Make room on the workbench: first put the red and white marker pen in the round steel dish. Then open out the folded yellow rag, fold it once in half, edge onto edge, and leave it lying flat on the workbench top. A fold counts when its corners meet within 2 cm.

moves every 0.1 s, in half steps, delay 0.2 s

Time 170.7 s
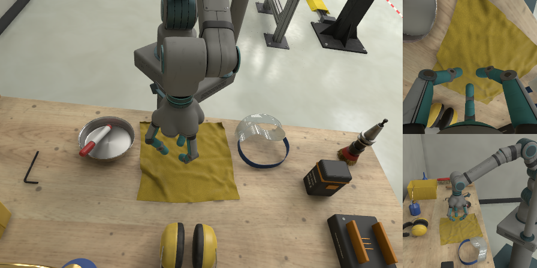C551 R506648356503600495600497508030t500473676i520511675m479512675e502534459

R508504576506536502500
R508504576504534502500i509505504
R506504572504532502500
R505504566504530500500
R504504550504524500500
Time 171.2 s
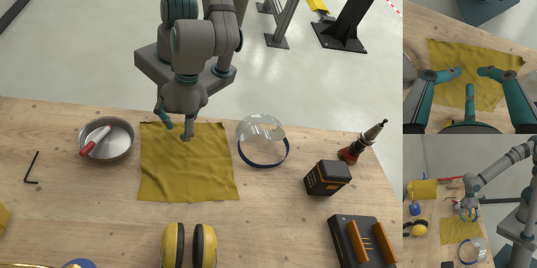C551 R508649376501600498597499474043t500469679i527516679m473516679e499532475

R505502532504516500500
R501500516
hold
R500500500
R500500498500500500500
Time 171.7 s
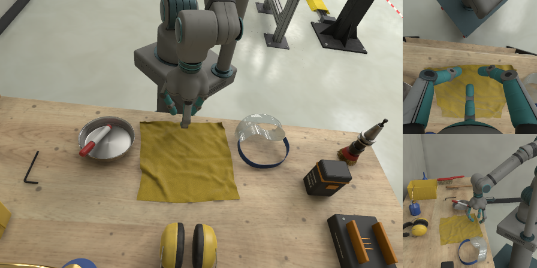C551 R509650386501600500591499459044t500468679i527516679m473516679e498531482

hold
R500500500
R500502502
R502512502
R502524502500500502500
R502530502
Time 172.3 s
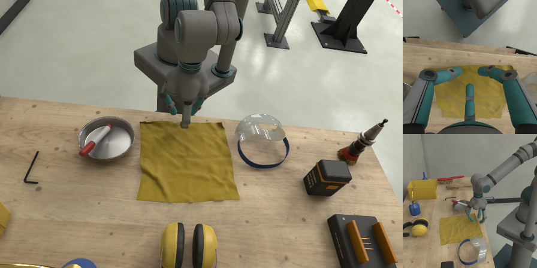C551 R509651386501600500591499459044t500468679i527516679m473516679e498531481

R502528502
R500518502
hold
hold
hold
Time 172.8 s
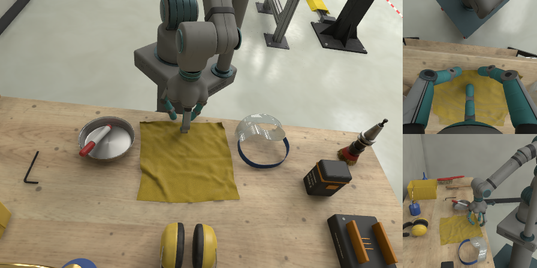C551 R509657387500600500591500459044t500468679i527516679m472516679e499532478

R500500500
R500506498
R500510498
R500510500
R500508500
R500510500
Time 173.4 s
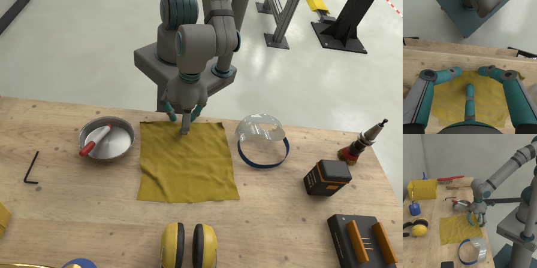C551 R509658386500600500591500459044t500468679i527516679m472516679e499532477

R500510500
R500500500
hold
R500500500
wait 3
Rt500505500i495498500m504498500
R500502500
R500504500t500505500i495497500m505498500
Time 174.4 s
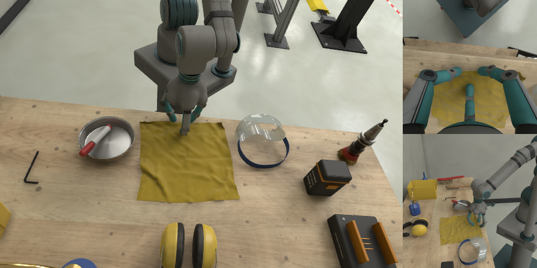C551 R510659386500600500591500459042t500469679i527516679m473515679e499532477

Rt500505500i495497500m505498500
R498504502t500505500m504498500
Rt500505500i495497500m504498500
Rt500505500i495497500m504497500
R500506502t500505500m504498500
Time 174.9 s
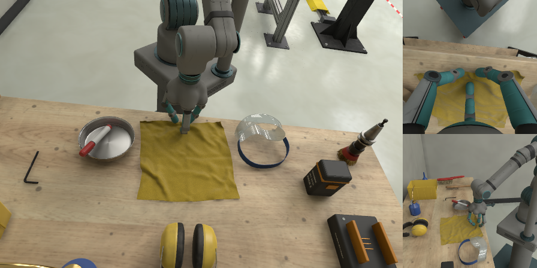C551 R510659386500600500591500459028t500477679i521512679m479512679e499532477

Rt500505500i496497500m504498500
Rt500505500i496497500m504498500
R498504502t500505500i496497500m504498500
Rt500505500i496497500m504498500
Rt500505500i496498500m504498500
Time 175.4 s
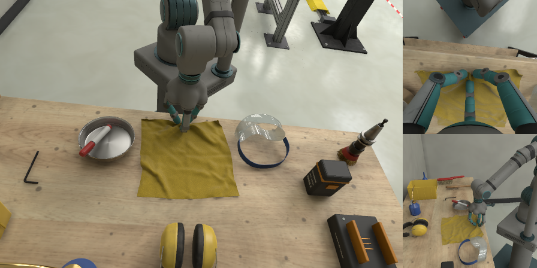C551 R510659386500600500591500459013t500485679i514508679m485509679e499532477

R500504500t500505500i496498500m504498500
Rt500505500i495498500m504497500
Rt500505500i495497500m504497500
Rt500506499i494497499m505497499
Rt500502499i498499499m506496499
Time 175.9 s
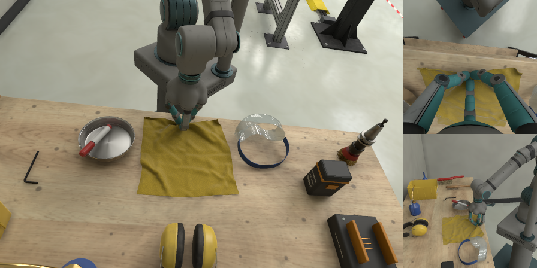C551 R509659386500600500591500459004t500490680i511506680m489507680e499532477

Rt500506497i494497497m505497497
R500506502t500516491i482490488m517490488
Rt500525485i471484478m527485479
R500504502t500528481i466481472m532481473
Rt500528482i467481473
Rm531481474
hold
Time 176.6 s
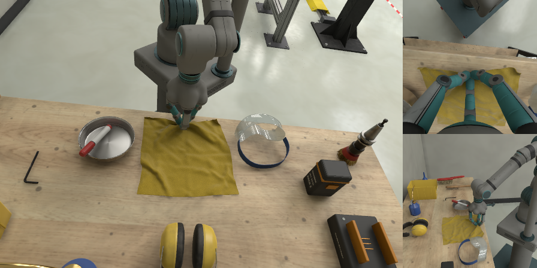C551 R510659386500600500591500459000t500492679i509505680m491505679e499532477

R500504500
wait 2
R500490494508500499500
R501480488518500501500
R503468482526500502500
R502462478528498504500
R502464478526498504500
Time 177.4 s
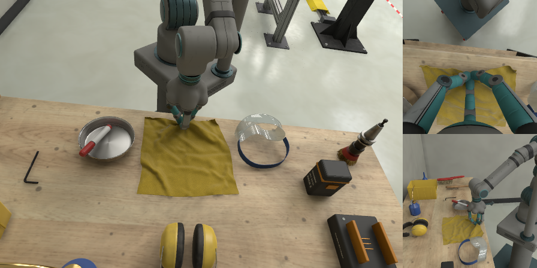C551 R510656385499600508591504459000t500493679i509505680m491506679e501532470

R503474484522500502500
R501484492
hold
hold
hold
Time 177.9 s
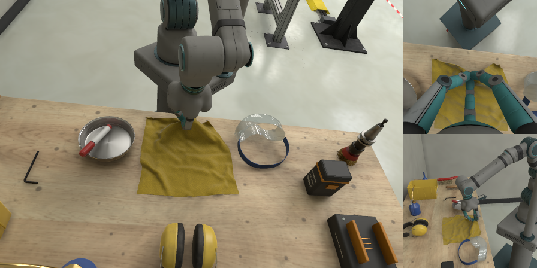C551 R510648382498597526591513462000t500493679i509505680m491506679e504534460

hold
R501492492504502502500
R501484484510504503500
R502474476514506505500
R505466467519508507500
R507464457525512510500
R506464449527512510500
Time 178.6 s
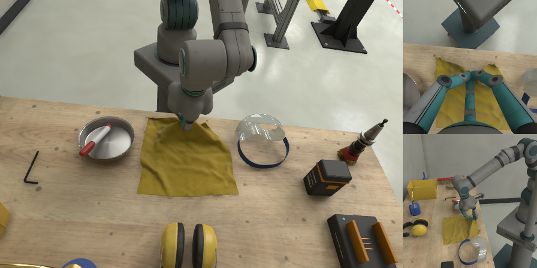C551 R511644378496594534590518460000t500493679i509505680m491506679e506536450

R508468445527512510500
R507474443525512510500
R507482441523510508500
R507486441519508507500
R506492451514506505500
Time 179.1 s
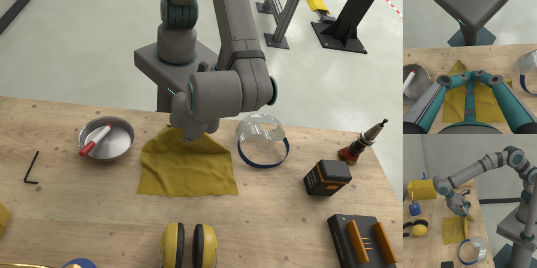C551 R512635364493583555582536456000t500493679i509505680m491506679e511549426

R505498463510504503500
R506500469508504503500e509532457
R504500478506502503500e507520467
R503502488e505508482
hold
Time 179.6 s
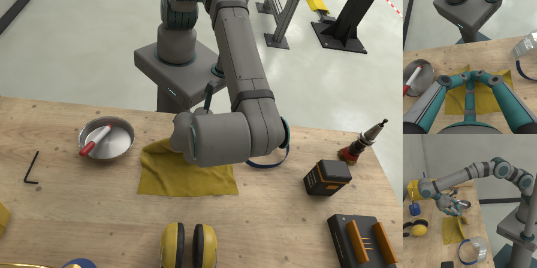C551 R514633353492576564579545457000t500493679i509505680m491506679e513560412

hold
hold
hold
hold
hold
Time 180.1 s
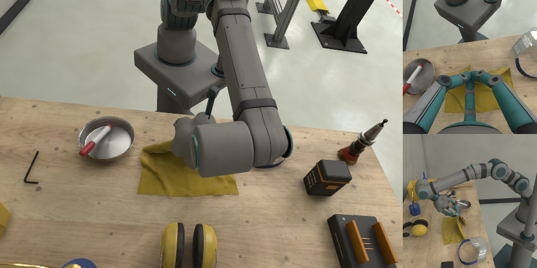C551 R514633352492576565578545458000t500493679i509505680m491506679e514560411

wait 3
R500504494498500498500
R501510484494498497500
R504518472487494493500
R505524463483492491500
R505532461479490490500
R505538461477490490500
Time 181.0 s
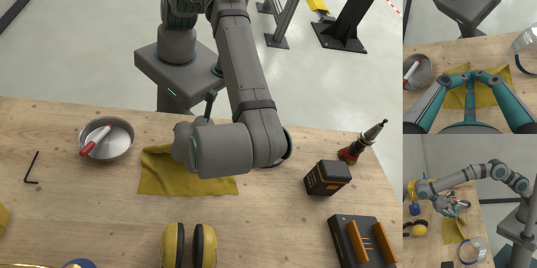C551 R515637346493581558582538457000t500493679i509505680m491506679e514561410

R505538465475490490500
R504536472473490492500
R502536478471492494500
R503538482471494494500
R501536486473494494500
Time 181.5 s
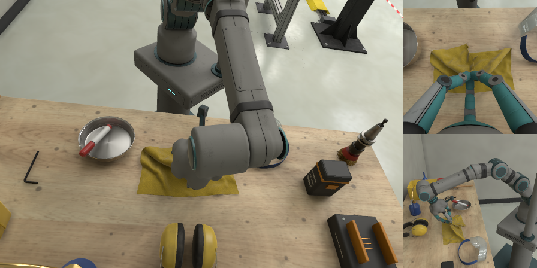C551 R516648337495592538588522458000t500493679i509505680m491506679e513557414

R501534488475494494500
R501528492480494496500
R502520496484496497500
hold
hold
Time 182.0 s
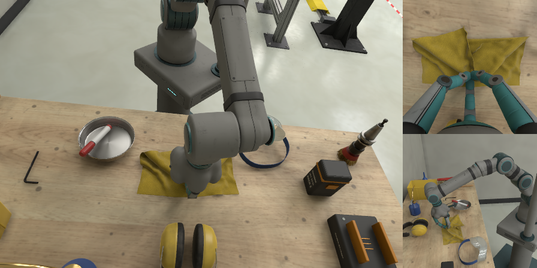C551 R516656333498598520591510460000t500493679i509505680m491506679e512551420

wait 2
Rt500521486i472484478m527484478
Rt500504495i488493489m512493489
Rt500487499i507504497m493504497
Rt500483500i514508499m486508499
Rt500479501i516510501m484510502
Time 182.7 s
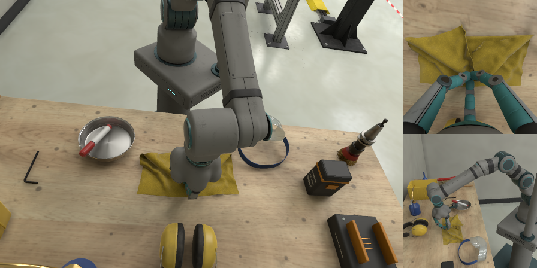C551 R516657333498598518591509460000t500492678i509505679m490505679e512550421

R500500500t500488501i512507502
Rt500496500i505503501m496503501
Ri500500501
Rt500503499i497498499m504498498
Rt500506498i492496497m508495497
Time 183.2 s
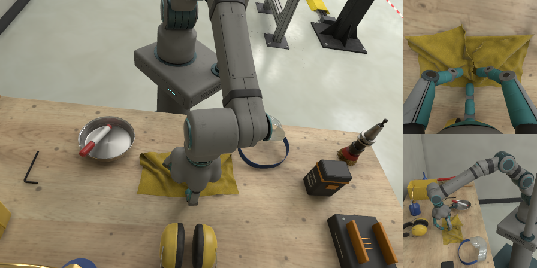C551 R516657333498598518591509460036t500473679i524514679m476514679e512550421

Rt500509496i489493494m512493494
Ri492495496m509495496
Rt500502500i497498499m504498499
R500498500t500497502i503502502m497502502
R500486496i505503503m495503503
R500468494t500497502m496502503
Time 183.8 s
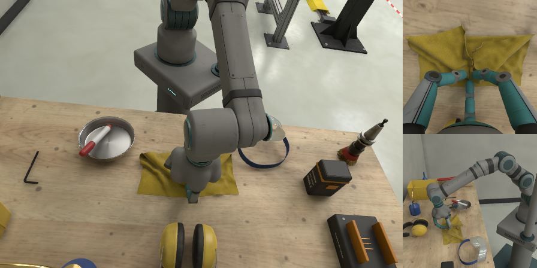C551 R516657333498598518591509460015t500481676i514508674m486508674e512550421

R498444500t500495502i507504503m493504503
R493424509
R490438521496500500500
R491474519
Rt500499500
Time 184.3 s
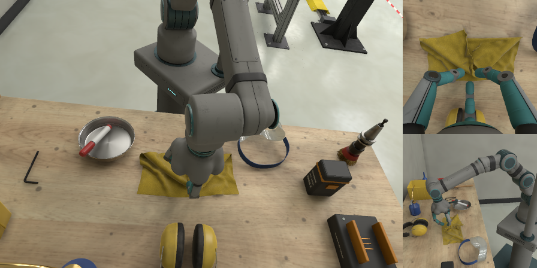C551 R515643334499599516591508460032t500474679i523513678m478513678e510545426

hold
R500500500
R497498508498500500500
R494494521496500500500
R487486537492500499500
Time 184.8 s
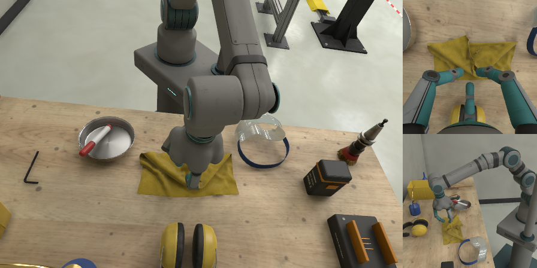C551 R514643336498599516591508460034t500473679i523513679m477513679e510544428

R478480556488500499500
R473476566486500499500
R474478570486498497500
R479482558488498499500
R485486541492500501500
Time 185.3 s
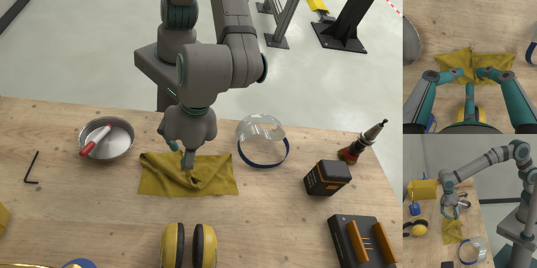C551 R509638349499600506591503459034t500473679i523513679m477513679e505533449

R492494525
R497496508500500500500
hold
hold
R500502500500502500500
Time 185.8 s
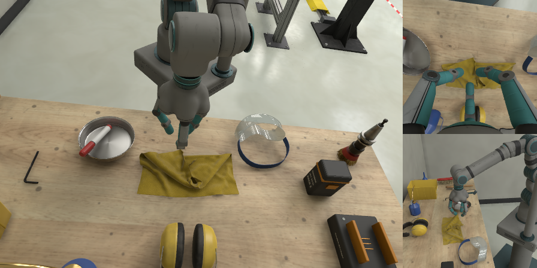C551 R507636356500600500592500460034t500473679i523513679m477513679e503530458

R500502500500506500500
R500504502500510500500
R502508502500518500500
R502512504500526500500
R500516504500532500500
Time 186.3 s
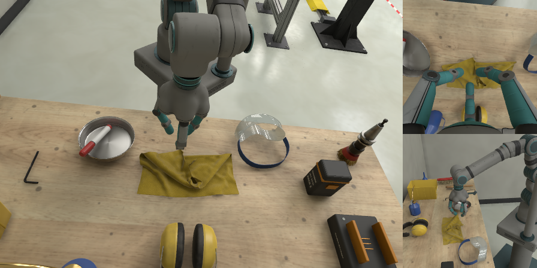C551 R507637357500600500589500454034t500473679i523513679m477513679e503530457

R500516504500534500500
R502516504500536500500
R502514504500536500500
R500514504500534500500
R500516502500534500500
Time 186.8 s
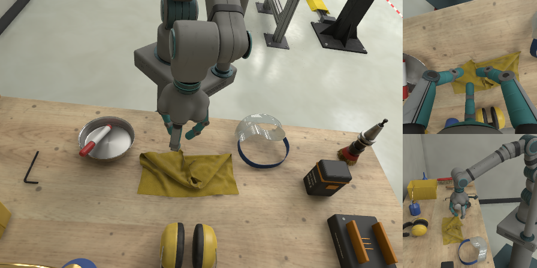C551 R507641358500600500568500426034t500473679i523513679m477513679e503530457

R502516502500534500500
R502516504500534500500
R500516504500534500500
R500516504500534500500
R500516504498534500500
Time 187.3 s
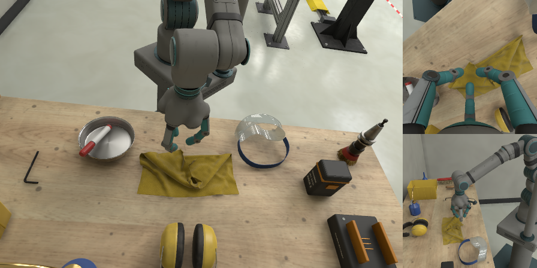C551 R507645358500600500543501410034t500473679i523513679m477513679e503531455

R502516504498534500500
R502514504500534498500
R500514504500532498500
R500512502500526500500
R500508502500520500500
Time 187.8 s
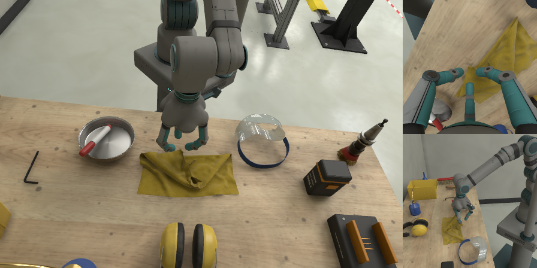C551 R508650359500600500509500400034t500473679i523513679m477513679e504531455

R500504502500510500500
hold
hold
R500510500
R500520500
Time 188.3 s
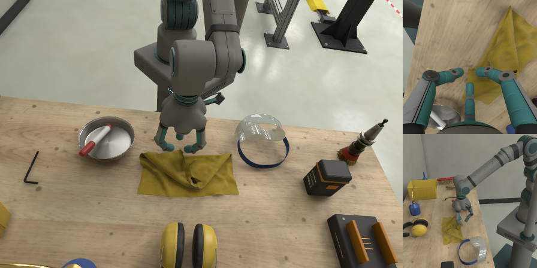C551 R508651360500600500500500400034t500473679i523513679m477513679e504531455

R500524500
R500520500
R498512500
R500504500
R500500500
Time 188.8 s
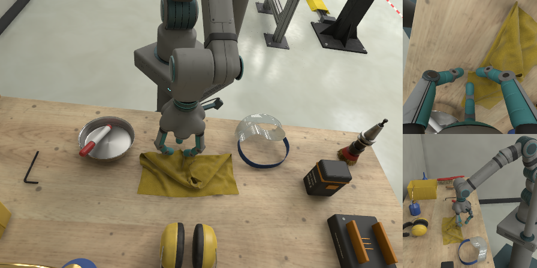C551 R508657360500600500500500400034t500473679i523513679m477513679e504532452

hold
hold
R500502500
R500506500
R500508500
R500508500
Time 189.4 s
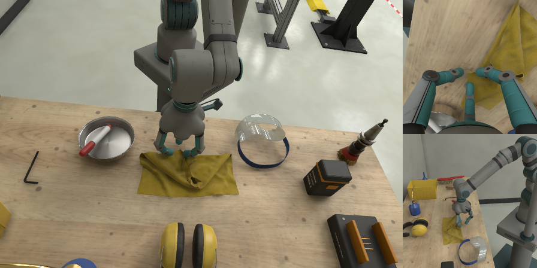C551 R508657360500600500500500400034t500473679i523513679m477513679e504532452

R500508500
R500508500
R500508500
R500500500
Rm499501501
Ri500501501m499501501
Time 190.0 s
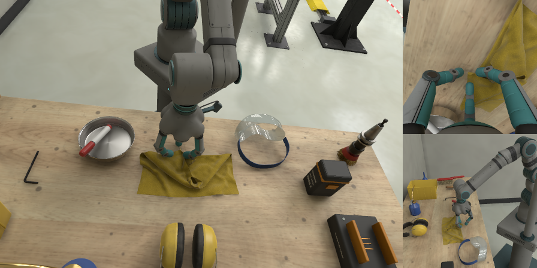C551 R508659359500600500500500400033t500473679i523512678m478512678e504533451

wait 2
Ri500501500
Rt500504500i495498500m503498500
R500500502t500505500m504498500
hold
Rt500505500i495497500m504498500
Rt500505500i495497500m504498500
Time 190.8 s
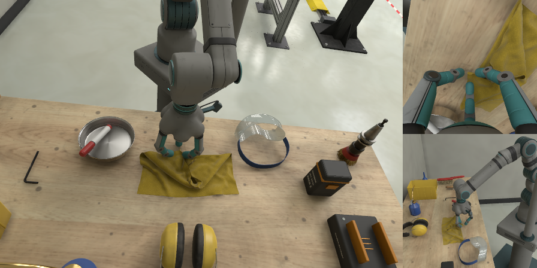C551 R508659360500600500500500400026t500477679i519512679m480512679e504533451

Rt500505500m504498500
Rt500505500i495497500m504498500
Rt500505500i495497500m504498500
R500502500t500505500i495497500m504498500
R500504500t500505500i495497500m504497500
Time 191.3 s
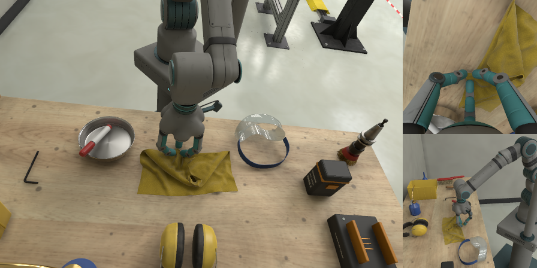C551 R508659360500600500500500400013t500484679i513508679m485509679e504533451

Rt500505500i495497500m505497500
Rt500505500i495497500
R498506502t500505500i494497500m505498500
R498506502t500506500i498499499m506497499
Rt500507499m507497499
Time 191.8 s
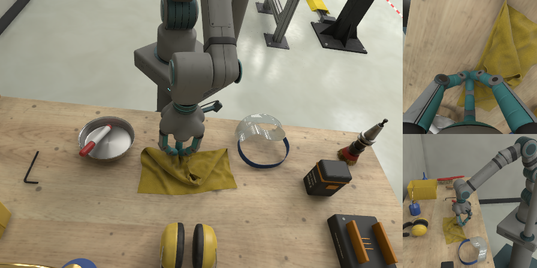C551 R508658359500600500500500400001t500491679i508504680m489506680e504533451

Rt500506497i491495495m508496496
R500506502t500515491i478488487m519489487
Rt500523484i467482476m529483476
Rt500527482i464480471m533481473
Rm531483474
hold
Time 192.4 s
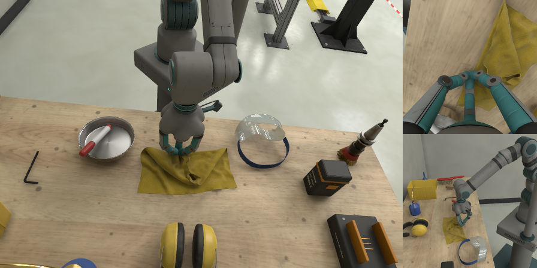C551 R508658359500600500500500400000t500493680i507505681m493504679e504533452

hold
R498494498504496498500
R496486496508492495500
R492476495511488493500
R491468493513486491500
R491470493511488491500
R496478494509492493500
